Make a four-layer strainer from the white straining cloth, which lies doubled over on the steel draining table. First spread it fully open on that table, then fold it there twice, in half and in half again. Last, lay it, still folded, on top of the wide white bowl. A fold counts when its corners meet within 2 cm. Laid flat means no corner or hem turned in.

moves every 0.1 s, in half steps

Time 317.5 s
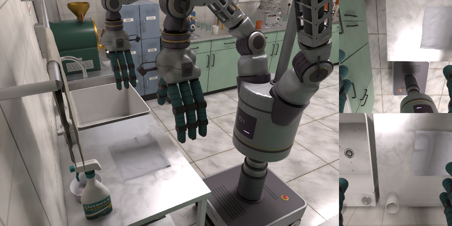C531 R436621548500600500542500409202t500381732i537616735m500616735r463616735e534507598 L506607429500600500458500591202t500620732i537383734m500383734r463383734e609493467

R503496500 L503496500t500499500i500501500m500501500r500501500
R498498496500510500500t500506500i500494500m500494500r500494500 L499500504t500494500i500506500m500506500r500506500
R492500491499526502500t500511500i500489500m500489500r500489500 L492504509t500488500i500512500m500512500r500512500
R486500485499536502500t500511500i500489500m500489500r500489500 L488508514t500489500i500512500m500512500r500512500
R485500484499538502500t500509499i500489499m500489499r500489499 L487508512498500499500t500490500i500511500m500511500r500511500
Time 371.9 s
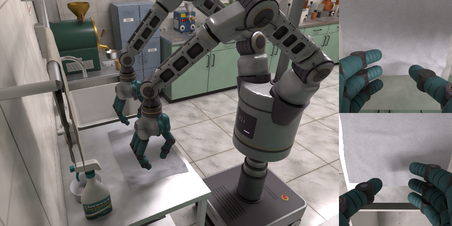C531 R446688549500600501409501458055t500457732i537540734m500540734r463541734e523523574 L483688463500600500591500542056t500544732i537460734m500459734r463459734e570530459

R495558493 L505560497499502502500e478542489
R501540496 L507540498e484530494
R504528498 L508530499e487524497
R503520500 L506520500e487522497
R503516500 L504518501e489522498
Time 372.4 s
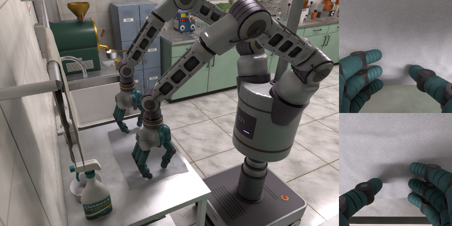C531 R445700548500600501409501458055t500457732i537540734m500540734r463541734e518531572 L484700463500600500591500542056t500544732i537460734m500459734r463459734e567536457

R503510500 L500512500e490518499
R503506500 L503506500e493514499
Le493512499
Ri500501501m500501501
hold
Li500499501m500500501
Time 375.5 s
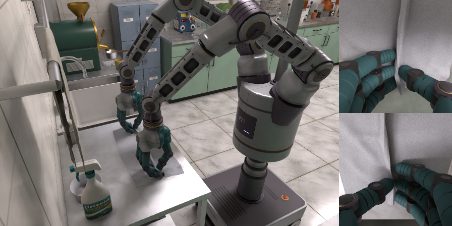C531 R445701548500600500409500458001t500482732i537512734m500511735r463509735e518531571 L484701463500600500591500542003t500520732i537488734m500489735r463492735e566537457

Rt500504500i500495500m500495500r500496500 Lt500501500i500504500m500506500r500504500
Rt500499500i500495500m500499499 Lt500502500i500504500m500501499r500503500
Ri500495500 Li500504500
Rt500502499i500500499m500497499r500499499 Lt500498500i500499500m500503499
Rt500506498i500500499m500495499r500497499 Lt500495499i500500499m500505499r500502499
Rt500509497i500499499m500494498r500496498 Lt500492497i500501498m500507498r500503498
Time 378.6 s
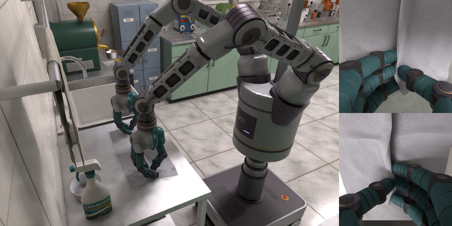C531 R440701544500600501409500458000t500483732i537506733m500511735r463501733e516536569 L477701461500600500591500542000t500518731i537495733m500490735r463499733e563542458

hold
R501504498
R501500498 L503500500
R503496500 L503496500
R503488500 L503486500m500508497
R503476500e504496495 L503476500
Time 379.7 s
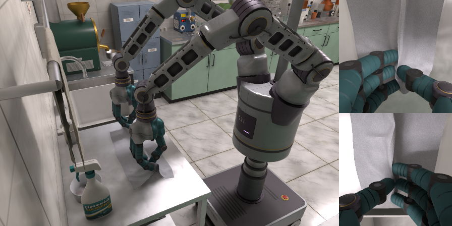C531 R440688544499600500409499458000t500484732i537506733m500511735r463501732e520528571 L477689461499600499591501541000t500517731i537495733m500489736r463499733e568534458

L503486500501500498500
hold
hold
hold
hold
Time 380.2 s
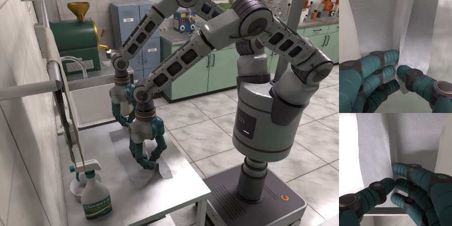C531 R440688544500600500409500458000t500484732i537506733m500511735r463501732e521527570 L477689461500600500591500541000t500517731i537495733m500489736r463499733e568534458

L504496501
L504496501
hold
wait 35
R502510501 L504512495
R500524506 L505526494
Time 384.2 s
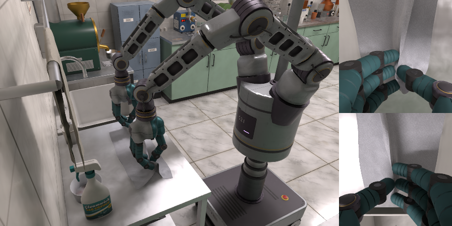C531 R440689544500600500409500458000t500484732i537506733m500511735r463501732e520528570 L477689461500600500591500541000t500517731i537495733m500489736r463499733e568534458

R500534506 L505534494
R499530504 L504528495
R500522503 L505524497
R503518503 L505520497
R504518501 L504518498
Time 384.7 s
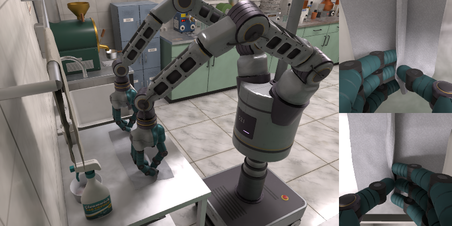C531 R439697545500600501409501458000t500484732i537506733m500511735r463501732e517533570 L478698460500600500591500542000t500517731i537495733m500489736r463499733e565539457

R503518500 L501518498
R500514500 L501516498
R500510500t500508496 L503512500m500508497
R503504500t500501498i500507501m500500499r500508502 Lt500501499i500493501m500500498r500491501
Rt500487500i500519502m500515500r500524503 L503502500t500513500i500481501m500485499r500476502
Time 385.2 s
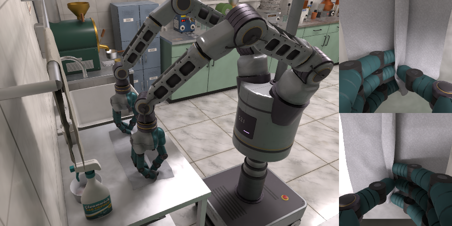C531 R439701545500600500409500458000t500484732i537507733m500511735r463502733e516535569 L478701460500600500591500542000t500517731i537494733m500489735r463498733e564541457

Rt500478500i500522501m500516499r500532502 Lt500521501i500479500m500485498r500468501
Rt500476501i500519501m500519500 Lt500522502i500482500m500480500r500476501
Rt500479501i500520501m500522500r500522500 Lt500519502i500481501m500478501r500480501
Rt500485500i500517500m500520500r500516500 Lt500514501i500488501m500487501r500491501
Rt500490500i500515500m500516500r500512500 Lt500511501m500494501
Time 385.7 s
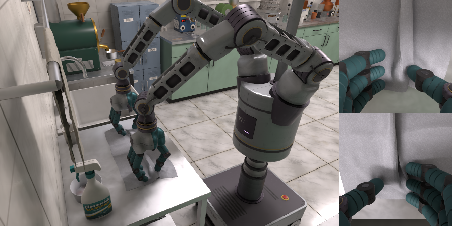C531 R439701545500600500409500458052t500458732i537536734m500538734r463538734e516535570 L478701460500600500591500542050t500541732i537465734m500463734r463463735e564541457

R502502501r500507500 Lr500499500
Rt500501500i500500501m500500501r500501500 Lt500498500i500501500m500501500r500501500
Rt500507499i500494500m500494500r500496500 Lt500491498i500503499m500502499r500503499
Rt500511499i500491500m500491500r500493500 Lt500487498i500505499m500504499r500505499
Rt500510498
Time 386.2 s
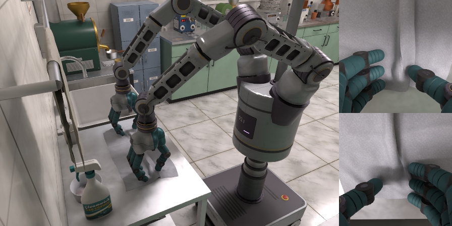C531 R439701545499600500409499458053t500459731i537538734m500540734r463539734e516535570 L478702460500600500591500542046t500539731i537466734m500464734r463465734e564541457

hold
Rt500505499i500496500m500496500r500497500 Li500502500m500502500r500502500
Rr500497500 Lt500500501
Rt500495502i500504501m500501501r500502501 Lt500501501i500501501
Ri500506501 Lt500502501m500500501
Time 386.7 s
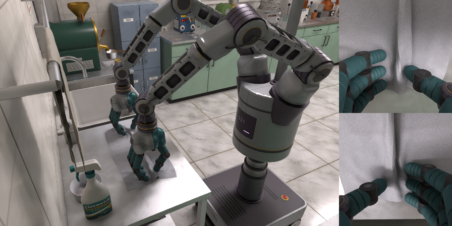C531 R439701545499600500409499458040t500466730i537532734m500534734r463534734e516535570 L478702460500600500591500542037t500533730i537469734m500467734r463468734e564541457

Ri500507501m500503501r500504501 Lr500500501
Rt500497501i500506501m500503501r500504501 Lt500502501
Rt500498501i500504501m500503501
Rt500498501m500503501r500503501
Rt500498501i500502501
Rt500498501r500502501
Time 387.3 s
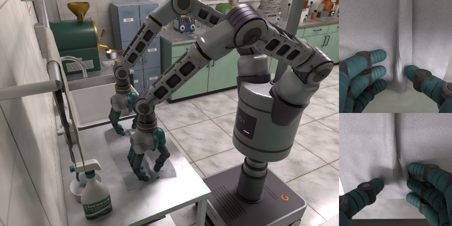C531 R439701545500600500409500458049t500460732i537539735m500537735r463538735e516535570 L478701460500600500591500542039t500534731i537469734m500467734r463468734e564541457

Rm500502501
Ri500501501
hold
Ri500500501
R504500501 L503498500
R504488501 L503484500
R504472501 L503468500
R503446500t500501500i500499500m500499500r500499500 L502444501t500503500i500496500m500498500r500497500
R504426498i500498499m500499499 L504430501t500504500i500494500m500496500r500495500
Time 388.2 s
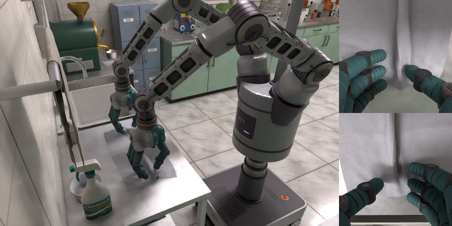C531 R439696545500600500409500458051t500460732i537538736m500538735r463538735e518532571 L478696460500600500591500541040t500535731i537468734m500467734r463468735e566537457

R504418498m500498499 L504420501
R503422500r500499499 L503424500
R501450498 L501450498
L501480498
R500500500
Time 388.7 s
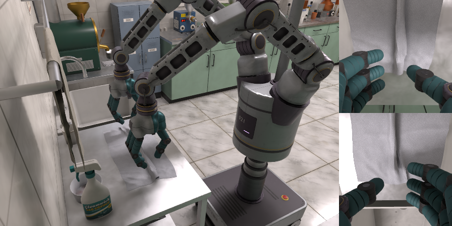C531 R439681545499600500409500458048t500460732i537537735m500537735r463537734e523524573 L478681460499600500591501542047t500539731i537463734m500463734r463463735e571529458

hold
hold
L504496501
R506494500
hold
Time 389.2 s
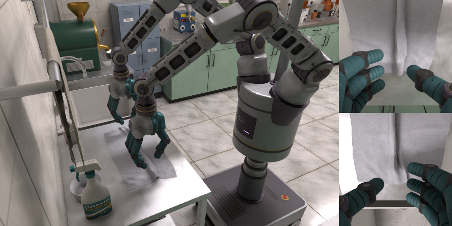C531 R439682545500600500409500458048t500460732i537537735m500537735r463537734e523524573 L478682460500600500591500542047t500539731i537463734m500463734r463463735e571530458

hold
hold
R532516515t500506499i500495500m500495500r500496500 L532518515t500496500i500505500m500505500r500505500
R563538528 L563538528
R575546536t500506499i500495500m500495500r500496500 L575548533m500505500r500505500
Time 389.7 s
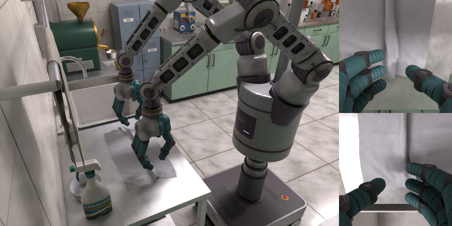C531 R447687549500600501409500458040t500465732i537533735m500533734r463534734e524522574 L486688464500600500591500541040t500536731i537467734m500467734r463467735e572528458

R564540529t500505500i500495500m500495500r500496500 L564538529t500496500i500505500m500505500r500505500
R551534523t500504500i500496500m500495500r500496500 L551534523t500496500i500504500m500504500r500504500e497504497
R541534517r500496500 L541534517i500504500
R526530509m500499500r500499500 L526532509t500499500i500501500m500501500r500501500
R515526505t500504499i500497500m500498500r500499500 L516528506t500497499i500501499m500502499r500502499
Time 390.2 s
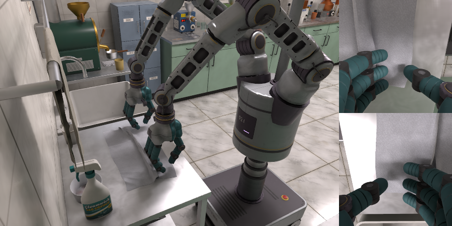C531 R457697554499600500409500458031t500469732i537528735m500528734r463529734e524521575 L496698468500600500591500542032t500532731i537472734m500472734r463472734e572526459

R506522502t500501500i500499500m500499500r500501500 L506524502t500501500i500499500m500499500r500501500
R504520501t500503499i500498499m500498499r500499500 L504520501t500498500i500501500m500501500r500502500
R504512501t500499500i500501500m500501500 L506512500t500495499i500503500m500503500r500503500
R509504502 L510504504t500493498i500504499m500504499r500504499
R518500507t500498501r500499501 L523500510t500493498i500504499m500504499
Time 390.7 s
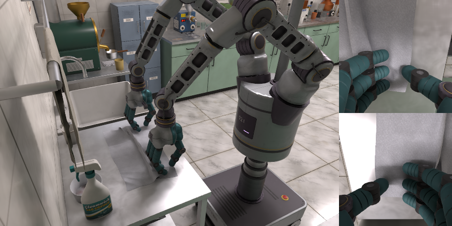C531 R458701554500600500409500458029t500470731i537527734m500527734r463528734e522524574 L497702469500600500591500541024t500527730i537475733m500475734r463475734e570529460

R526500512 L537500516t500496499r500502499
R535500517 L548498521t500500501i500501500m500501500r500501500
R538500517t500499501 L551498523i500500501r500500501
R535500515 L544498522t500503502m500499501r500499501
R528500511 L534498516
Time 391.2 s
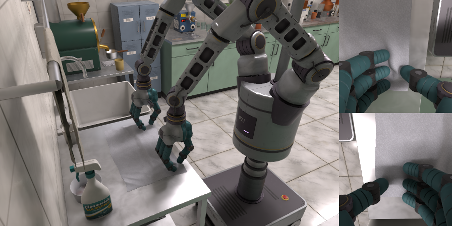C531 R466701558499600500409499458029t500471732i537527734m500527734r463528735e525520576 L508702474499600500591501541021t500525730i537476734m500476734r463476734e573523463

R516500506t500498501 L520500507t500503501
R509500502 L509498502t500503501
R504492501 L504492501
R504484501 L503484500
R503470500 L501470498t500502501
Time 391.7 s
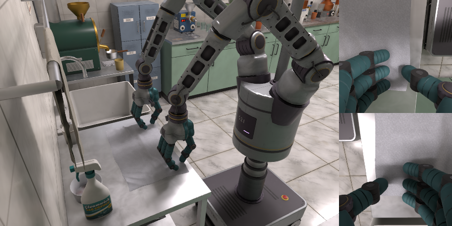C531 R467699559500600501409500458030t500469732i537528734m500528734r463528735e526519577 L510700475500600500591500541024t500528731i537476734m500475734r463476734e574521463

R501460498t500498500i500503500m500503500r500502500 L501460498
R492458493t500492499i500508500m500508500r500508499 L492458493t500503501i500497501m500498501r500497501
R485462490 L481462489t500507501i500492501m500493501r500492501
R469464484r500506500 L465466483t500510500i500489500m500490500r500489500
R456466478t500498500 L452466476i500491500m500491500r500491500
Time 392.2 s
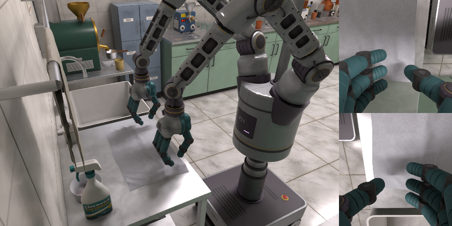C531 R462690556500600500409500458045t500462732i537535734m500535734r463535734e529514578 L505690473500600500591500542039t500535732i537467735m500468735r463468735e578518462

R443466471 L438466470e490528478
R435466468 L428466464
R425464464e478534476 L418466458
R426466463e475536473 L416466459
R453478475e482528481 L447480473
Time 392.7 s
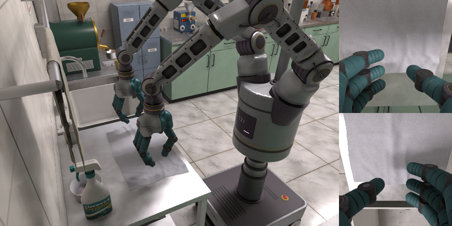C531 R444681547501600501409501458046t500462732i537535734m500535734r463536735e525520574 L484682463501600501591499542046t500538732i537464735m500464735r463465735e574525458

R484492491 L482492490
hold
hold
R504528498 L500528497
R500560494 L497560492
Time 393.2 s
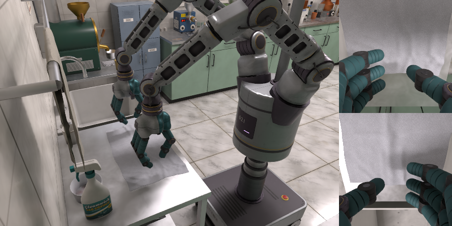C531 R444685547500600500409500458046t500462732i537536734m500535734r463536735e524522573 L484685462500600500591500541046t500538732i537464735m500464735r463464735e573527458

R497574495500498500500 L498574490500498500500
R495558496 L497560492
R501540498 L503542497
R506528500 L506530500
R506520500 L503520500
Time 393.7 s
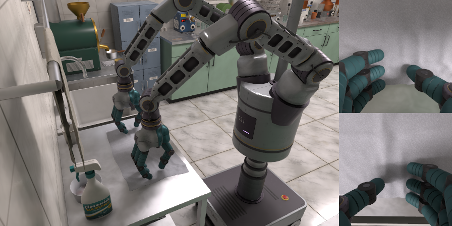C531 R442699546501600501409501458046t500462732i537536734m500535734r463536735e518532570 L483699461500600500591500542046t500538732i537464735m500464735r463464735e567536457

R503516500 L503516500
R503512500 L503512500
R503506500 L501506498
L503504500
R503502500 L503504500500498500500
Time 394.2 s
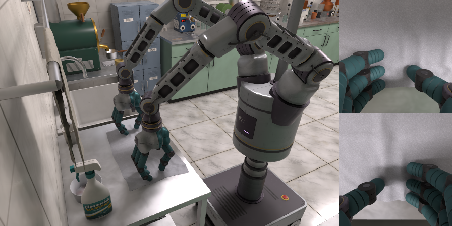C531 R443701546500600500409500457045t500462732i537535734m500535734r463535734e517533570 L483701461500600500591500542045t500538732i537465734m500465735r463465735e566538457

hold
Ri500501501m500501501
Ri500502501r500501500 Lt500500501m500499500
Lr500499500
Rt500504500i500496500m500496500r500496500 Lt500496500i500505500m500505500r500505500
Rm500495500 Lt500495500m500505500
Rt500504500i500496500r500495500
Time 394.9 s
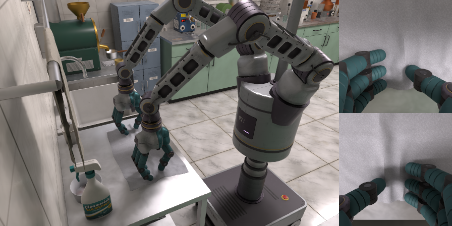C531 R442701546500600500409500457038t500465731i537532734m500531734r463532734e517533570 L483701461500600500590500543038t500535732i537469734m500469734r463469734e566538457

Rt500504500i500496500m500496500r500495500 Lt500495500i500504500m500505500r500505500
Rt500504500i500496500m500496500r500496500 Lt500496500i500504500r500505500
Ri500496500m500496500r500496500 Lt500496500i500504500m500504500
Rt500504500i500496500m500496500r500496500 Lt500496500i500504500m500504500r500505500
Ri500496501m500496501r500496501 Li500504500m500504500r500504500
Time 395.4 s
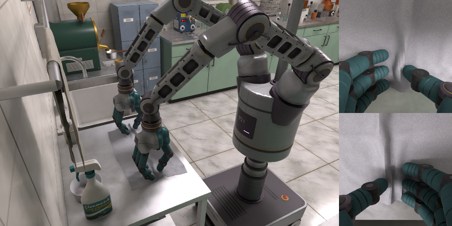C531 R442701546500600500409500457028t500470731i537526734m500526734r463526734e517533570 L483702461500600500590500543026t500529731i537474734m500474734r463475734e566538457

Rt500503501m500496501r500496501 Lt500497500i500504500m500504500r500504500
Rt500503500i500496500m500496500r500496500 Lt500497501i500504501m500504501r500504501
Rt500504501i500495500m500495500r500495500 Lt500497501i500504501m500504501r500504501
Rt500504500i500495500m500495500r500495500 Lt500497500i500504500m500504500r500504500
Rt500504500i500496500m500495500r500495500 Lt500496500i500505500m500505500r500506500
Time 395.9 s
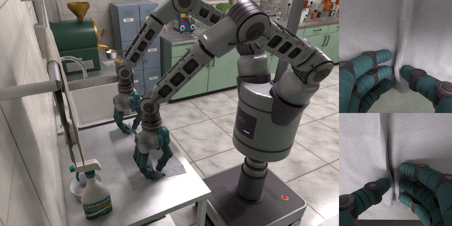C531 R443701546500600500410500457016t500475732i537519734m500519734r463519735e517533570 L483701461500600500590500543016t500525731i537480735m500480735r463481735e566538457

Rt500504500i500496500m500495500r500495500 Lt500496500i500505500m500505500r500506500
Rt500504500i500496500m500495500r500495500 Li500505500m500505500r500505500
Rt500504500i500496500m500496500r500495500 Lt500497501i500505500m500505500r500505500
Rt500504500i500496500m500495500r500495500 Lt500497501i500505500m500505500r500505500
Ri500496500m500496500r500495500 Lt500496500i500505500m500505500r500505500
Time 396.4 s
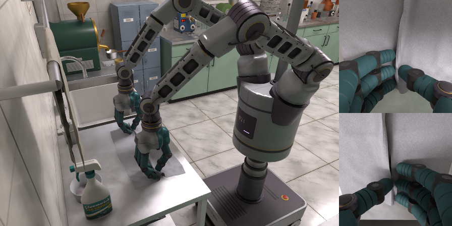C531 R442701546500600500410500457003t500481731i537513734m500512734r463511734e517533570 L483701461500600500590500543005t500520732i537488735m500486735r463489735e566538457

Rt500503500i500496500m500496500r500495500 Lt500501500i500505500m500506500r500505500
Rt500503500i500496500m500495500r500495500 Lt500501500i500505500m500501499r500505500
Ri500496500r500496500 Li500505500
Rt500504501i500496501m500499500r500497500 Lt500499500i500500499m500501500r500500499
Rt500499501i500496501 Lt500495499i500500499m500504499r500500499
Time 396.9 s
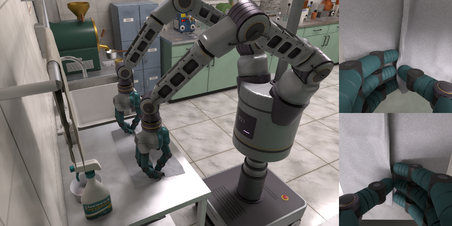C531 R443701546500600500410500457000t500483732i537508735m500509735r463506735e517533570 L483702461500600500590500543001t500519731i537493734m500490734r463495734e566538457

Rt500501500i500500499m500498500 Lt500492498i500501499m500506499r500502499
Rt500504498i500499499m500494499r500497499 Lt500493497i500502499
Rt500508497i500498498m500493498r500495498 Lr500502499
Rt500509497i500497499 L501502498t500493497m500506498r500501499
R500504500 L500502497
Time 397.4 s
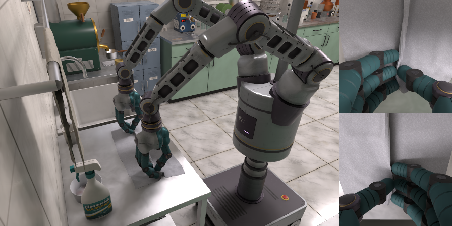C531 R442701546500600500410500457000t500484732i537505733m500508735r463501733e517533570 L483702461500600500590500543000t500518731i537495733m500490734r463497733e566538457

R497504497 L497502497
R495504496 L494502498
R498504496 L494502498
R498504496 L496502499
R498504496 L497502500
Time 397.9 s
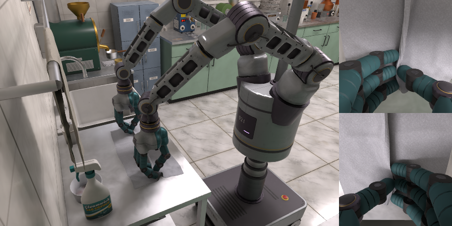C531 R441701545500600500410500457000t500484732i537504733m500508735r463501733e517534570 L481702461500600500590500543000t500518731i537495733m500490734r463497732e565539457

R497504495 L496502499
R495504496 L496502499
R497504497 L496502499
R497504497 L496502499
R498504496 L496502499
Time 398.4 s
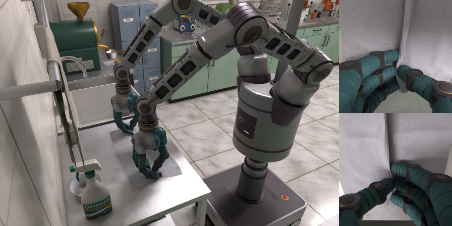C531 R440701544500600500410500457000t500484732i537504733m500508735r463501733e516535569 L479702460500600500590500543000t500518731i537495733m500490734r463497732e564540457

R497504495 L496502499
R497504495 L496502499
R498504496 L496502499
R497504497 L496502499
R497504497 L496502499
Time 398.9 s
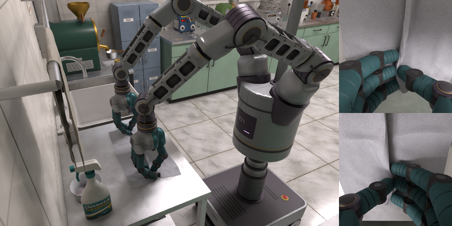C531 R438701543500600500410500457000t500484732i537504733m500508735r463501733e516536568 L478702460500600500590500543000t500518731i537495733m500490734r463497732e564541458

R497504497 L494502500
R498504496 L496502499
hold
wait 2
R502502501 L502500501
R502498501 L502496501
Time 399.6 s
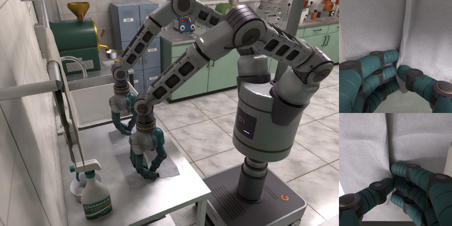C531 R438701542500600500410500457000t500484732i537504733m500508735r463501733e516537568 L477702460500600500590500543000t500518731i537495733m500490734r463497732e563542458

R502490501 L502490501
R503482500 L504480501
R504470501i500499500m500493497 L504470501
R504460501 L503460500
R502454501 L503454500
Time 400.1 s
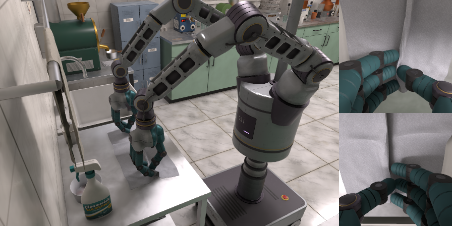C531 R438696542500600500410500457000t500487731i537503733m500509736r463501733e518533569 L477697460500600500590500543000t500517731i537495733m500490735r463497732e565538458

R501448498 L503448500
R503454500m500491497 L503454500
R503472500t500505498i500502500m500495497r500504500 L503472500
hold
R501500498
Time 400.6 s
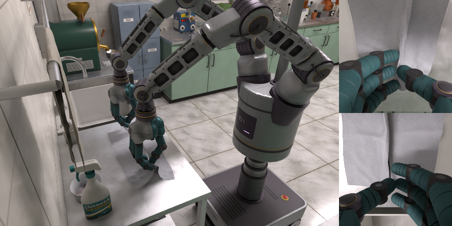C531 R438688542500600500410500457000t500487731i537504733m500511735r463503733e520529570 L477688460500600500590500543000t500517731i537495733m500490735r463497732e568534458

Rt500504498
Rt500499500i500503501m500497498r500503501
Rm500497499r500503501
Rt500499500
hold
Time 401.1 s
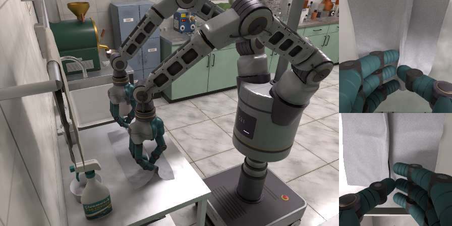C531 R438688542500600500410500457000t500485731i537507734m500511735r463507734e520529570 L477688460500600500590500543000t500517731i537495733m500489735r463497732e568534458

hold
R506496500m500498499r500501501
R509496502t500493500i500509501m500506499r500509501
R511498502t500483501i500519501m500516500r500518501
R510498504t500476501i500527501m500524500r500526500
R510500501t500480501i500523501m500518500r500523501
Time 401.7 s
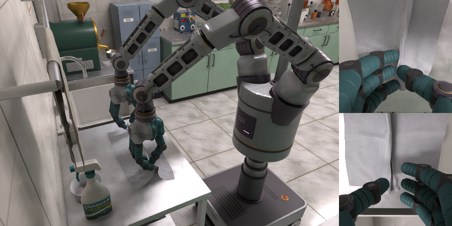C531 R440688543500600500409500457032t500468732i537528735m500528735r463527734e521528570 L477688460500600500590500543000t500517731i537495733m500489735r463497732e568534458

R509500502i500514500m500514500r500515500
R509502502
R507502501m500504500
R507502501
R506502500
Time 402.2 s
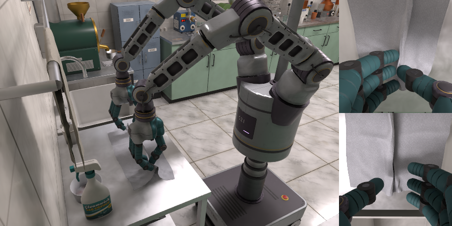C531 R441690543500600500409500457050t500460732i537537735m500538735r463538735e521528570 L477688460500600500590500543000t500517731i537495733m500489735r463497732e568534458

R504504501
R503506500
R503510500
R503514500
R503520500
